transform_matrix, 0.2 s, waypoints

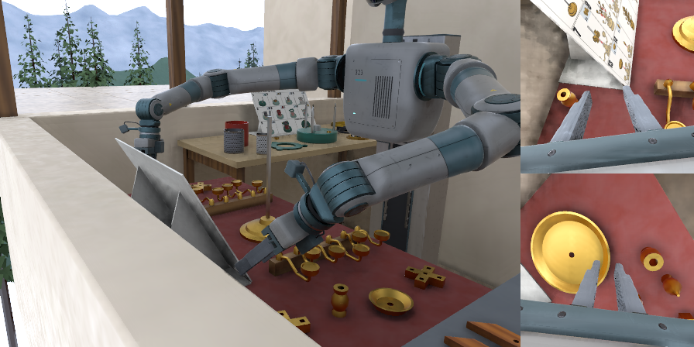R 719 -403 50, 12 12 -98, -70 -70 -17, 26. L 765 262 88, 18 -68 -71, -97 -25 -1, 56. Base. Camera 1184 852 463, -57 -78 -26, -81 59 1
right matrix: 0.707 -0.696 0.124 0.719 -0.707 -0.697 0.121 -0.403 0.002 -0.173 -0.985 0.050; gripper: 0.026
left matrix: 0.176 -0.967 0.183 0.765 -0.687 -0.254 -0.681 0.262 0.705 -0.006 -0.709 0.088; gripper: 0.056
base: 0.000 0.000 0.000

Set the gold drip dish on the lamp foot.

right matrix: 0.707 -0.696 0.123 0.722 -0.707 -0.697 0.121 -0.400 0.001 -0.173 -0.985 0.029
left matrix: 0.240 -0.942 0.237 0.780 -0.664 -0.337 -0.667 0.261 0.708 0.003 -0.706 0.091
